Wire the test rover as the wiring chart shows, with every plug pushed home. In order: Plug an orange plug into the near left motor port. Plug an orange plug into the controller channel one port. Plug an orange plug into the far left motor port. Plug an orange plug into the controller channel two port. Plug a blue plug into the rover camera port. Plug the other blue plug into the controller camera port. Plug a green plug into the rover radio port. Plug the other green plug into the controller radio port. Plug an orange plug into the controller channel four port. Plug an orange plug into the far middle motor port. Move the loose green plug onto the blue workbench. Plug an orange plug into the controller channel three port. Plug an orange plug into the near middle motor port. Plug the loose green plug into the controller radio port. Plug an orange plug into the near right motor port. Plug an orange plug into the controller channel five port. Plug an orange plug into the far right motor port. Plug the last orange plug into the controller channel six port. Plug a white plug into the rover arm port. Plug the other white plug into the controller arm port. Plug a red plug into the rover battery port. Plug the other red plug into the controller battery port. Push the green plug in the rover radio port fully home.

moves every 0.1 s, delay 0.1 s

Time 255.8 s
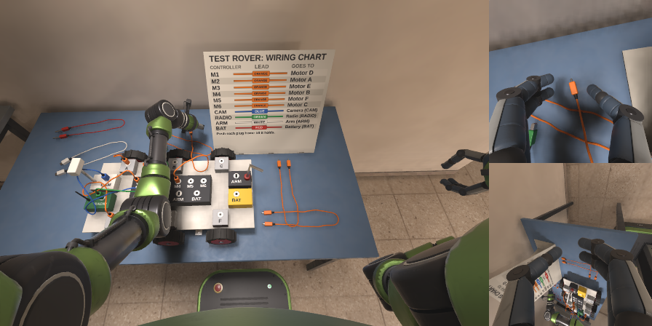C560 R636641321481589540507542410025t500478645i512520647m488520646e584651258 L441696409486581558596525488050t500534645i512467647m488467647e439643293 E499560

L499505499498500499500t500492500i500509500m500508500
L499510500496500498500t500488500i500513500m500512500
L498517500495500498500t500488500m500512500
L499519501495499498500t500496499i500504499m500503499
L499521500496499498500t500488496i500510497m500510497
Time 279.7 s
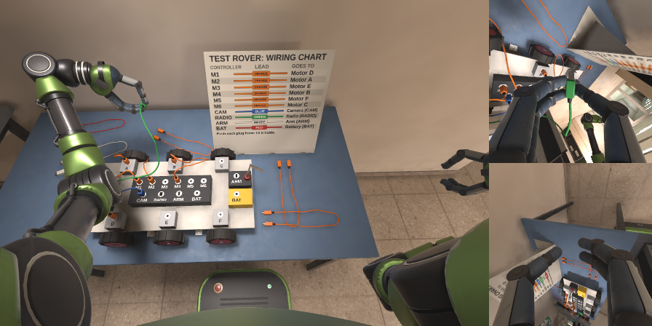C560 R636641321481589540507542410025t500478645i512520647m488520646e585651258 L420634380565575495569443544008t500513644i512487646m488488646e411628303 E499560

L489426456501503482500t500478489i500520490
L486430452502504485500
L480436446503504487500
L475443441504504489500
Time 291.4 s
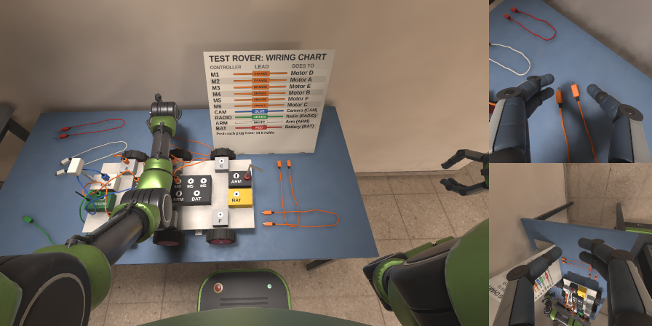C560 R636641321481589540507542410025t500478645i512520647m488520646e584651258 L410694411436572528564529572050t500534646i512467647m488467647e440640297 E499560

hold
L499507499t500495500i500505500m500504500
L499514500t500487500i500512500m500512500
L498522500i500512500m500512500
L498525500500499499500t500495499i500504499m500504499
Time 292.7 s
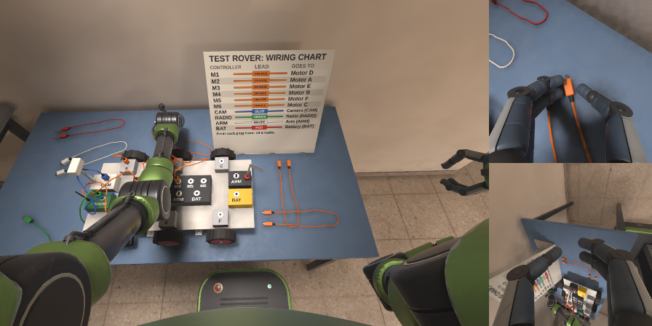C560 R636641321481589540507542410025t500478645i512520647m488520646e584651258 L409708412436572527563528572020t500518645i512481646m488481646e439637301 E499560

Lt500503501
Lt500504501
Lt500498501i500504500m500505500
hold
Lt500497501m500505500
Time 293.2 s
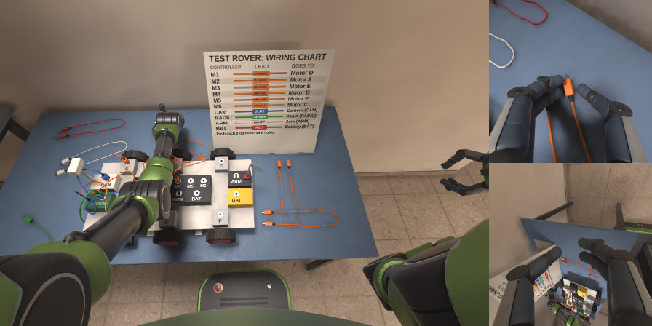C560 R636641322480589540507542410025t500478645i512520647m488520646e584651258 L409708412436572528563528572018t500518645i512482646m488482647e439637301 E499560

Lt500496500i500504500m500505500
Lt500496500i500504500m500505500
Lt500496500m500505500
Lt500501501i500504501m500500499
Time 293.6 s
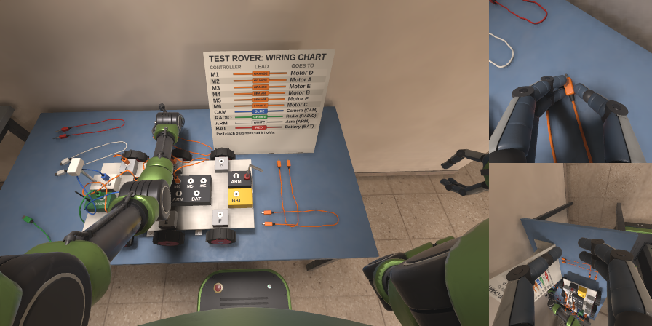C560 R636641321480589540507542410025t500478645i512520647m488520646e584651258 L409708412436572528563528572009t500513645i512486646m488487647e439637301 E499560

Lt500502500i500504500m500500499
Li500504500
Li500505500
Li500505500
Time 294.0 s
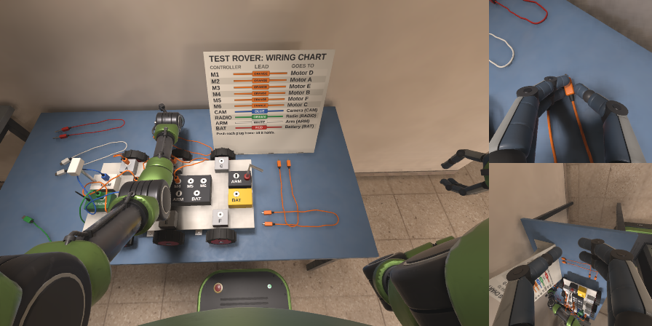C560 R636641321481589540507542410025t500478645i512520647m488520646e584651258 L409708412436572527563528572008t500514645i512491647m488486646e439637301 E499560

Li500505500
Lt500496499i500504498m500504499
L500501499t500485493i500511494m500512495
L500499499t500476488i500518490m500519492
L500496499t500476486i500518490m500520490
L499490499t500479488i500511495m500522490
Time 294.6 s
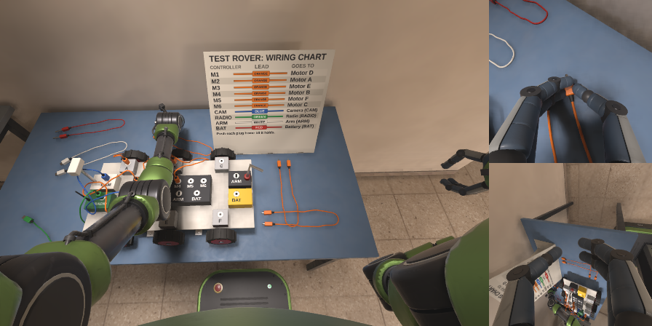C560 R636641321481589540507542410025t500478645i512520647m488520646e584651258 L409708411436572527563528572000t500509643i512501642m488487647e439637301 E499560

L498482499t500487494i500506498m500520491
L498477498t500494498i500501500m500516493
L498475498t500497500i500499501m500514494
L499480498
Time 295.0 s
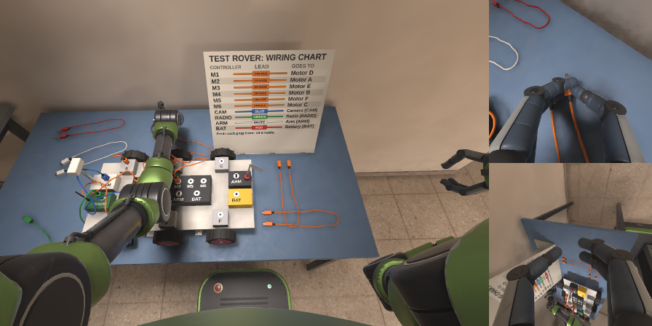C560 R636641321481589540507542410025t500478645i512520647m488520646e584651258 L409703411437572527563528572000t500509643i512502642m488486647e439639299 E499560

L499487498t500495498
Lt500493497i500501500m500513495
hold
hold
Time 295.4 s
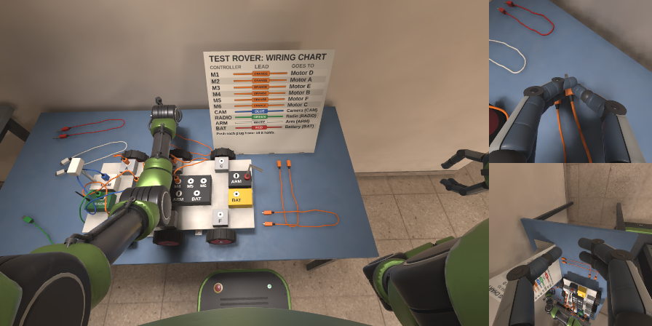C560 R636641321481589540507542410025t500478645i512520647m488520646e584651258 L409699411437572527563528572000t500510644i512501643m488487646e439640298 E499560

L500486500499502503500
L500472501497504505500
L501451503495506510500
L501437503493509513500
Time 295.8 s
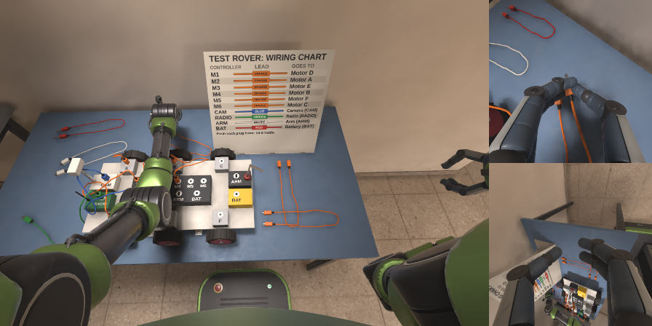C560 R636641321481589540507542410025t500478645i512520647m488520646e584651258 L409696411435571528564531571000t500510644i512501643m488487646e440640298 E499560

L501425502492511517500
L500419500492513520500t500490496i500503498m500516493
L499416498492515522500t500488494i500505497m500518492
L499415497491516523500t500485493i500507496m500520491
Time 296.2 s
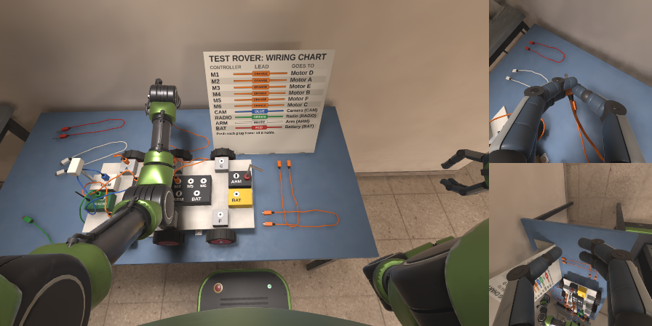C560 R636641321481589540507542410025t500478645i512520647m488520646e584651258 L409674412428562530565546560000t500510644i512501643m488487646e441639299 E499560

L499415495491518523500t500483492i500508496m500522490
L499417494490518524500t500481491i500509495m500524489
L498418493491519524500t500481490i500510495m500525488
L497419493491519523500t500481490
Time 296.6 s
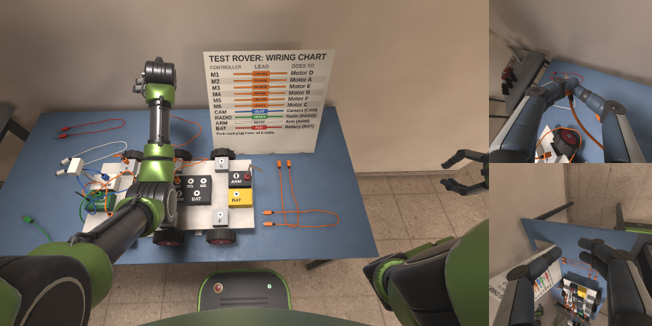C560 R636641321481589540507542410025t500478645i512520647m488520646e584651258 L409646412421546540560567542000t500509643i512503642m488487646e443638300 E499560

L495417493492519523500m500526487
L494417493492518522500
L494418494493517522500
L495419495494517521500
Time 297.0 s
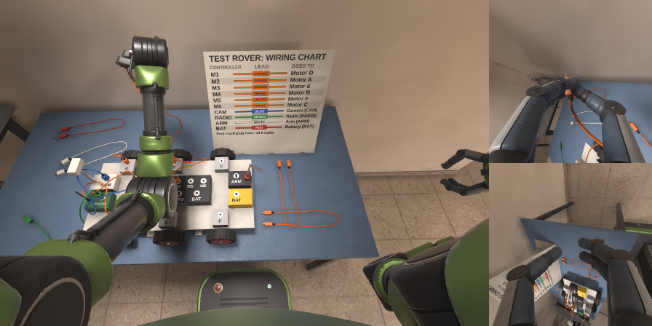C560 R636641321480589540507542410025t500478645i512520647m488520646e584651258 L408620410421529554548585523000t500509643i512504642m488487647e443636303 E499560

L497420497495517519500t500483492i500507496m500524488
L500419500496518518500t500489496i500503498m500520491
L504418503498518517500t500495499i500499501m500516494
L507418506500519516500i500499500
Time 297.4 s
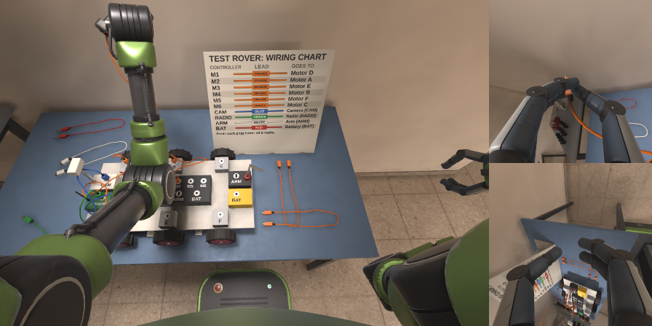C560 R636641321481589540507542410025t500478645i512520647m488520646e584651258 L408593410428516568531595510000t500509644i512504642m488487647e443630310 E499560

L509425510501520514500m500515494
L510434514502520513500t500492497m500514494
L511450517501520511500
L511465517500519509500
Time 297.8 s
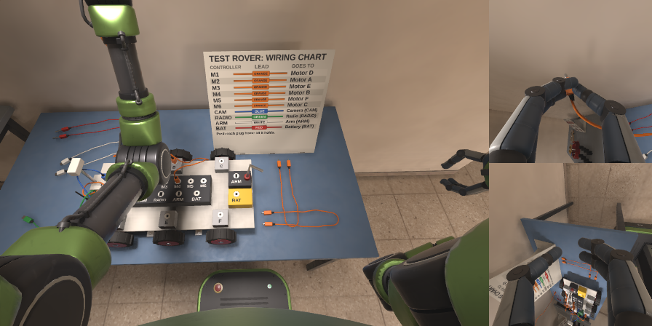C560 R636641321480589540507542410025t500478645i512520647m488520646e584651258 L411566414445504584515599505000t500511645i512502643m488488647e440618320 E499560

L511480517500519507500
L510491517501518506500
L510502517502518504500
L510511516502517503500
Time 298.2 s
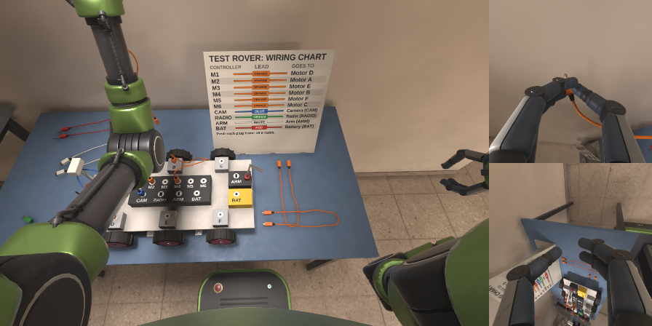C560 R636641321480589540507542410025t500478645i512520647m488520646e584651258 L415560419461501592508600503000t500511645i512502643m488488647e438615322 E499560

L510525513502517502500
L510537510501516501500
L510552503501515500500
L510563494501513499500
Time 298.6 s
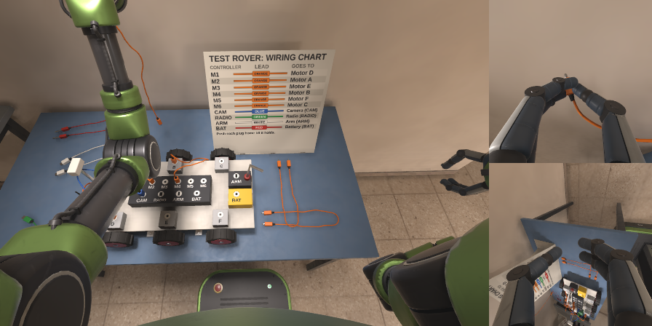C560 R636641321481589540507542410025t500478645i512520647m488520646e584651258 L420568425481498598506600503000t500511645i512502643m488488647e435621317 E499560

L508569482502511498500
L508569470504510498500
L507564457505508498500
L508560445506507498500
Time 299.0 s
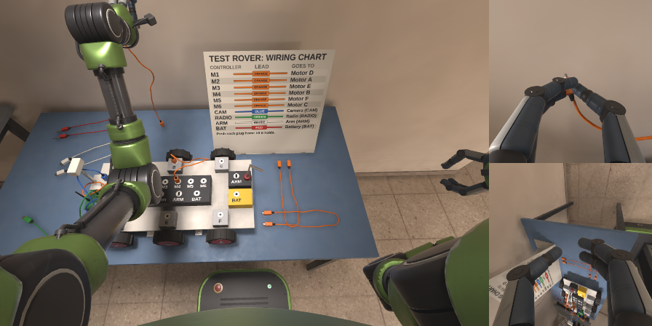C560 R636641321480589540507542410025t500478645i512520647m488520646e584651257 L423589420494496600508600505000t500511645i512502643m488488647e434637300 E499560

L510556435506505500500
L511555428505504502500
L511553425501503508500t500489495i500502499m500516492
L512550426496503514500t500486494i500504498m500518492
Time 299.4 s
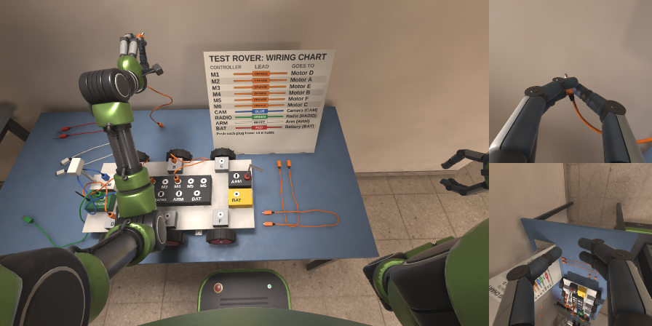C560 R636641321481589540507542410025t500478645i512520647m488520646e585651258 L426606403499491600508599510000t500511645i512502643m488488647e437649280 E499560

L512545431490504522500t500484492i500506497m500520490
L512542437486506529500t500482491i500508496m500522489
L510541444482507536500t500480489i500509494m500524487
L507541449480508541500t500479489i500509495m500525487
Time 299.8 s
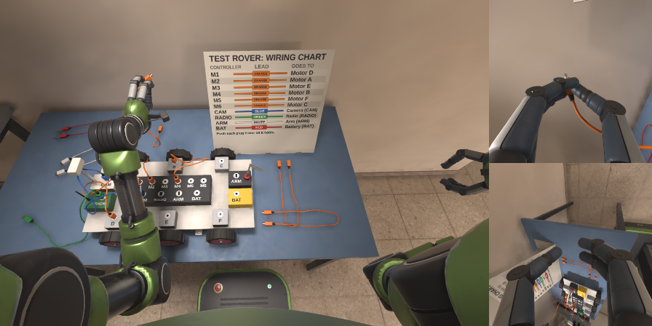C560 R636641322480589540507542410025t500478645i512520647m488520646e584651258 L430621380504498600489599502000t500510644i512504642m488488646e441656256 E499560

L504540453479510545500i500509495m500526487
L502537454479512546500
L501536455480513546500
L501535455480514546500
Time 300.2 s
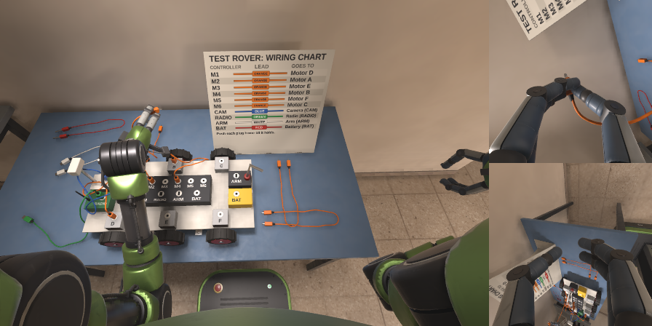C560 R636641322480589540507542410025t500478645i512520647m488520646e584651258 L433636363510527596438577485000t500510644i512505642m488488646e444657239 E499560

L500534455481515545500
L498534456481517545500
L496536458481518544500
L494538460481520543500
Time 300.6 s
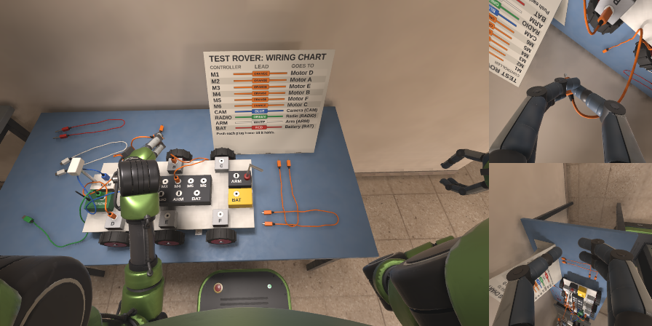C560 R636641322480589540507542410025t500478645i512520647m488520646e584651258 L433647350507548587410540485000t500510644i512505642m488488646e443656229 E499560

L494542463482521541500
L495543467483521538500
L496544475487519531500
L497541484491515523500
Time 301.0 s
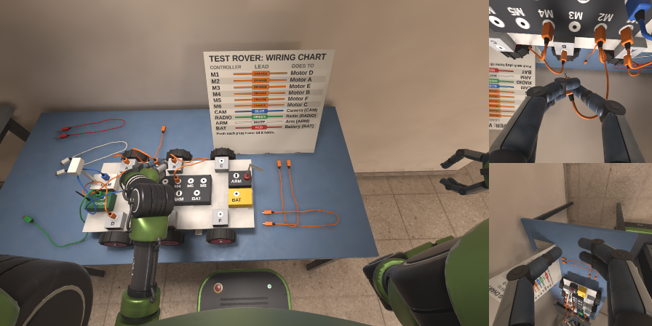C560 R636641322480589540507542410025t500478645i512520647m488520646e584651258 L431662337497568573401488507000t500510644i512505642m488488646e439651211 E499560

L498536492496511513500t500485493i500505497m500523488
L498528497499507506500t500491497i500501500m500518492
L498520500501504502500t500494498i500498501m500516493
L499513500502502500500t500493498
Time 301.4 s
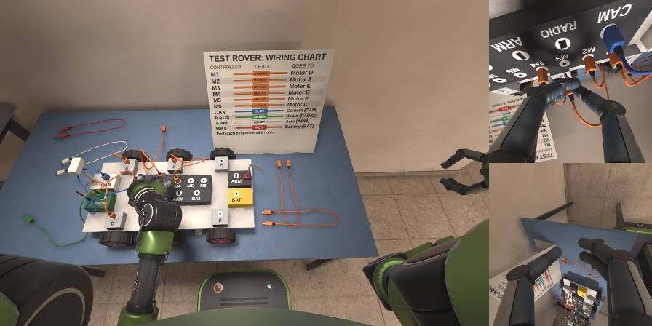C560 R636641322481589540507542410025t500478645i512520647m488520646e584651258 L430673334495571570406474520000t500510645i512505642m488488646e438649207 E499560

Lt500492497
L499503499501500499500
hold
hold
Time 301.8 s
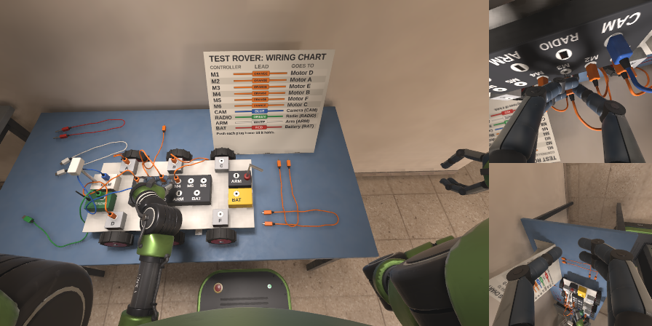C560 R636641322481589540507542410025t500478645i512520647m488520646e584651258 L430676334496570571406473521000t500511645i512503643m488488646e439649206 E499560

hold
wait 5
L499500500501504502500
L499500501501508503500
L499500500501509504500
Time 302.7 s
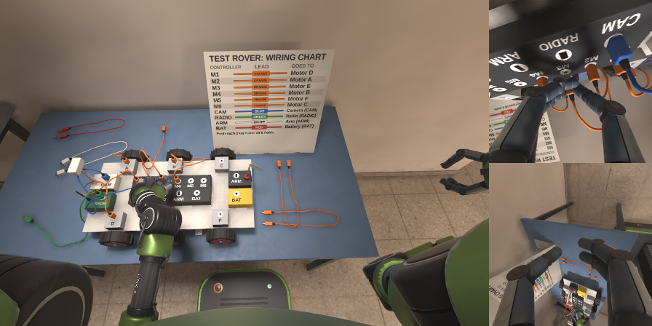C560 R636641322481589540507542410025t500478645i512520647m488520646e584651258 L430676334496570571406473521000t500511645i512503643m488488646e439649205 E499560

L499500500501508503500
L499502499501505502500
L499504500
L499506500
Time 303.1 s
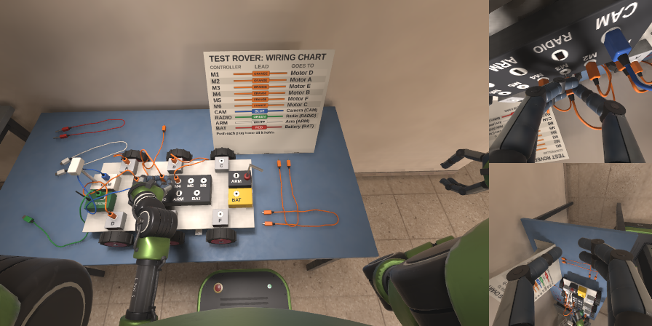C560 R636641322481589540507542410025t500478645i512520647m488520646e584651258 L430676335500569572409469529000t500511645i512503643m488488646e441648203 E499560

L499507500
L499508500
L499510500t500490496i500501500
L498510500t500487494i500503498m500518491
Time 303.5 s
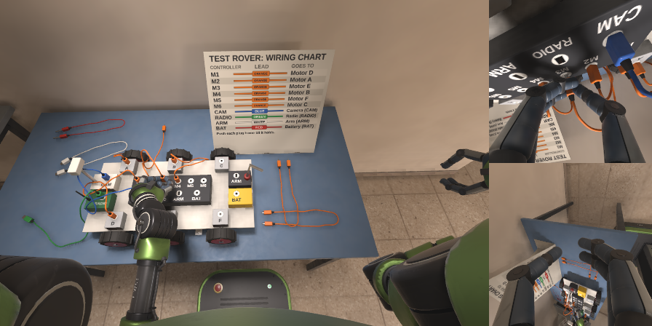C560 R636641322481589541507542410025t500478645i512520647m488520646e584651259 L430678335500569572410469530000t500511645i512503643m488488646e441648203 E499560

L498510500t500484493i500505497m500519491
Lt500482491i500507496m500520490
Lt500480490i500508496m500521490
Lt500478488i500509494m500523488
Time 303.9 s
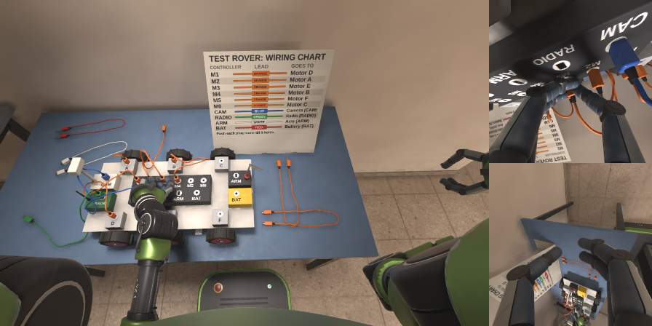C560 R636641322480589541507542410025t500478645i512520647m488520646e584651259 L430680335500569573410469530000t500510645i512505642m488490645e441648203 E499560

Lm500523489
Li500508495
hold
hold
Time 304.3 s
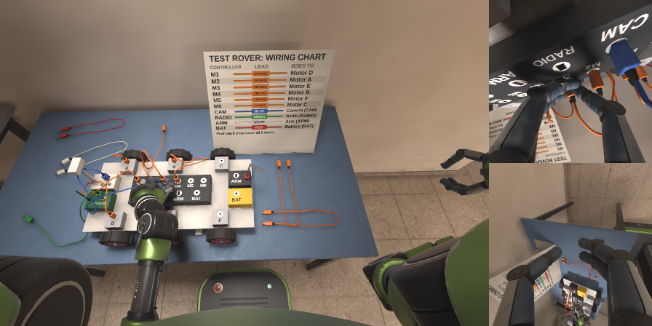C560 R636641322480589541507542410025t500478645i512520647m488520646e584651259 L430680335500569573410469530000t500510645i512506641m488490645e441648203 E499560

L499500500
L499498500t500483492i500506497m500519492
L499497500t500494498i500502499m500507498
Lt500501500i500499500m500500499
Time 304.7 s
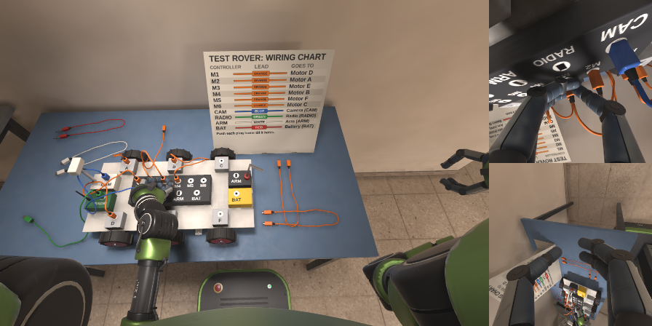C560 R636641322480589541507542410025t500478645i512520647m488520646e584651259 L430680335500569572410469530000t500510645i512505642m488488646e441648203 E499560

Lt500502500i500498500m500499499
Lt500503500i500497500m500498499
Lt500504499i500496500m500498499
Lt500506500i500483503m500493500
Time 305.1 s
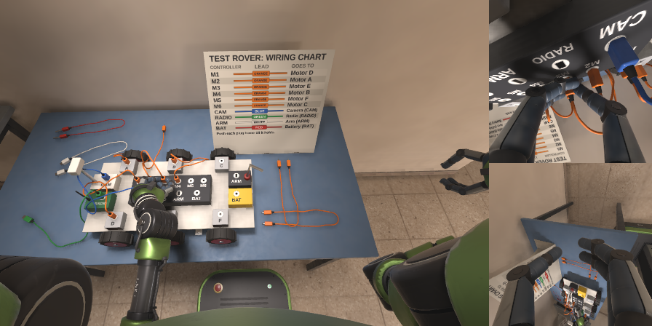C560 R636641322481589540507542410025t500478645i512520647m488520646e584651258 L430679335500569572410469530001t500513645i512504642m488486646e441648203 E499560

Li500482504
Lt500504501i500484504m500496501
Li500489503m500501501
L499499499
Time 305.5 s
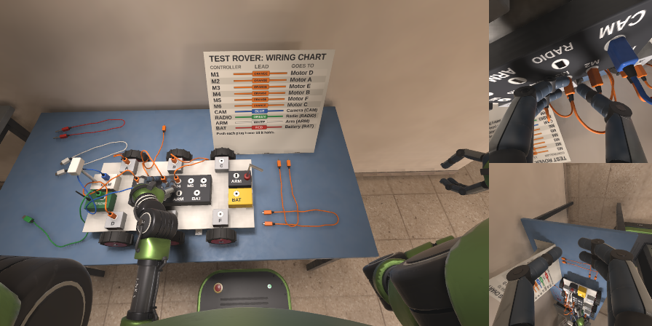C560 R636641322481589540507542410025t500478645i512520647m488520646e584651258 L430679335500569572410469530017t500518645i512488645m488480646e441648203 E499560

L499496498i500494501
L499491497i500494502
L499482494
L499472494501500500500i500499501
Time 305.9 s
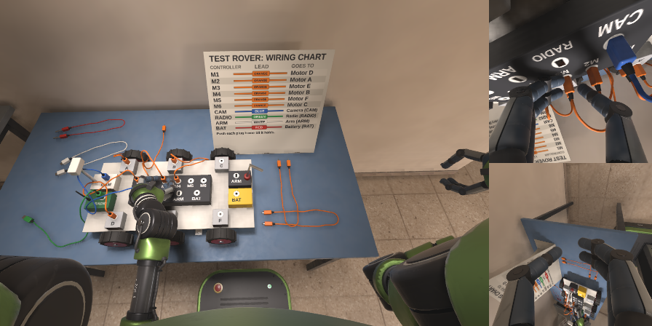C560 R636641322481589540507542410025t500478645i512520647m488520646e584651258 L430678335500569572410469530020t500519645i512482646m488482647e441648203 E499560

L498461504505498498500i500501500
L496455517509496495500
L492458529512491486500
L489466535514486477500
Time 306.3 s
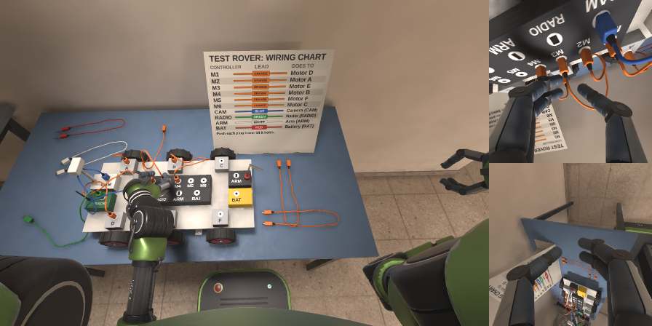C560 R636641322481589541507542410025t500478645i512520647m488520646e584651259 L430667336500566575409469527021t500519646i512481647m488482647e441648204 E499560

L489474537514483470500
L489479537514482467500
L490483534513483465500
L491485532512483464500t500504500i500497500m500496500
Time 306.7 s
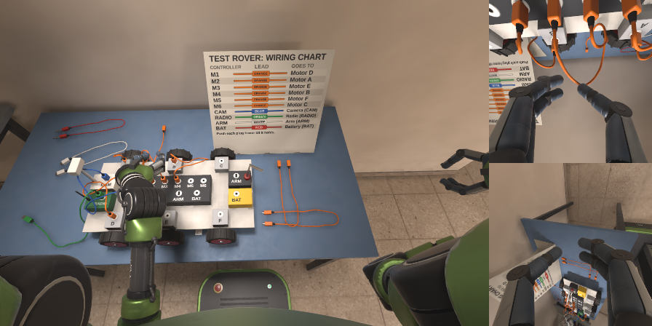C560 R636641322481589540507542410025t500478645i512520647m488520646e584651258 L427657347504553584401494509021t500519646i512481647m488482647e444653216 E499560

L491488530511483464500t500512500i500489500m500488500
L492490529509483464500t500514500i500486500m500486500
L491493528508484463500
L492495527507484463500
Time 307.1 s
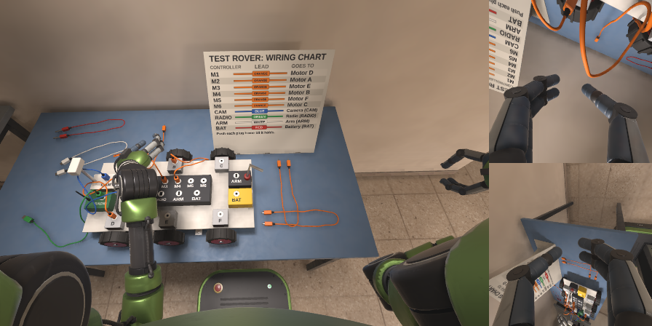C560 R636641322481589540507542410025t500478645i512520647m488520646e584651258 L424653359506539592408539490043t500531646i512471647m488471647e445656231 E499560

L492497527506484463500
L492498526505484463500
L492500526504484462500
L492502525503484462500
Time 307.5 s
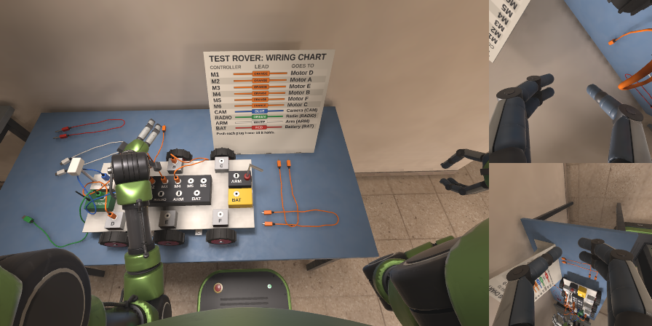C560 R636641322481589540507542410025t500478645i512520647m488520646e584651258 L422652368503530595435573479050t500534646i512467647m488467647e444657242 E499560

L493505525502484462500
L493507526501484462500
L492510526500484462500
L492512527499484462500
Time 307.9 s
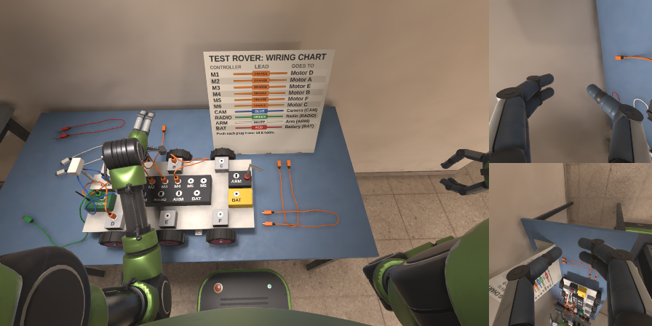C560 R636641322481589540507542410025t500478645i512520647m488520646e584651258 L420653376498527596470592474050t500534646i512467647m488467647e442657249 E499560

L492515528498484463500
L492518529498483463500
L492521530497483463500
L492524531496482463500
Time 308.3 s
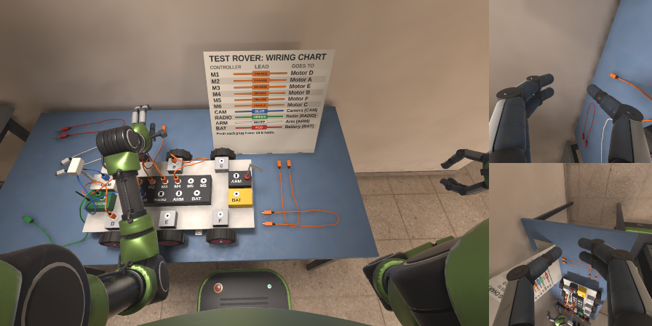C560 R636641322481589540507542410025t500478645i512520647m488520646e584651258 L417659386492531595521593471050t500534646i512467647m488467647e438655262 E499560

L491527532494482463500
L490531533492482464500
L489535535491482465500
L489540535489482465500
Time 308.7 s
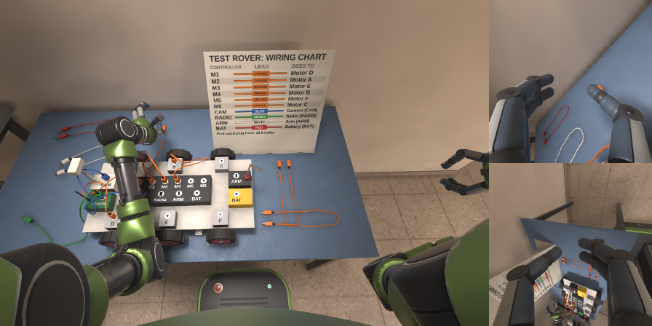C560 R636641322481589540507542410025t500478645i512520647m488520646e584651258 L415667396488540591557578473050t500534646i512467647m488467647e435653270 E499560

L490544535487481467500
L491547532484482469500
L492545527483486476500
L494542520484492483500
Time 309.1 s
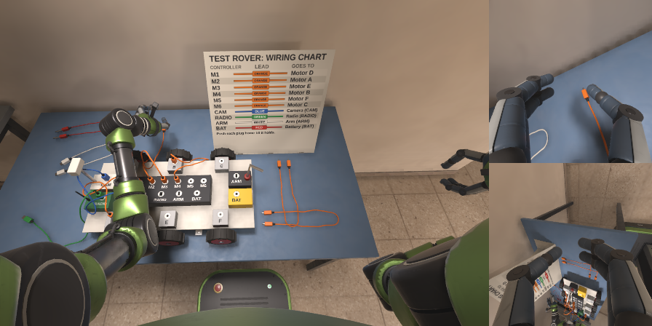C560 R636641322481589540507542410025t500478645i512520647m488520646e584651258 L412683408488559580588543481050t500534646i512467647m488467647e429645287 E499560

L496532511487496490500
L498522505490499495500
L499512501
L500506500497500499500
